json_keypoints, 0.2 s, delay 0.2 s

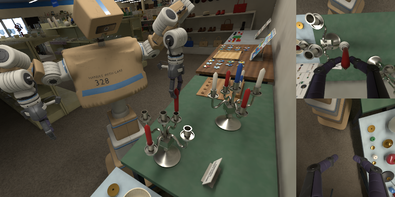R 284 -328 260, 0 0 -100, 98 22 0, 38, tips 0 -28 146, 0 27 147. L 395 204 300, 0 0 -100, -49 87 0, 15, tips 0 16 145, 0 -16 146. Base. Camera 855 -121 637, -79 32 -53, 44 89 -12
{"right": {"points": [284.3, -328.7, 380.2, 255.6, -334.9, 260.3, 312.3, -322.0, 260.1], "thumb": [0.0, -27.5, 146.4], "index": [0.0, 27.3, 146.8]}, "left": {"points": [395.1, 204.9, 419.6, 386.2, 219.8, 299.5, 403.4, 189.2, 299.6], "thumb": [0.0, 16.0, 145.4], "index": [0.0, -15.7, 146.1]}, "base": [0.0, 0.0, 0.000]}

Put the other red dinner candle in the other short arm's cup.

{"right": {"points": [284.3, -328.3, 380.3, 255.6, -334.6, 260.4, 312.3, -321.7, 260.2], "thumb": [0.0, -27.7, 146.7], "index": [0.0, 27.4, 146.1]}, "left": {"points": [396.0, 203.8, 415.0, 390.9, 212.1, 294.9, 400.9, 194.3, 295.0], "thumb": [0.0, 5.0, 141.1], "index": [0.0, 0.7, 139.1]}, "base": [0.1, -0.2, 0.000]}
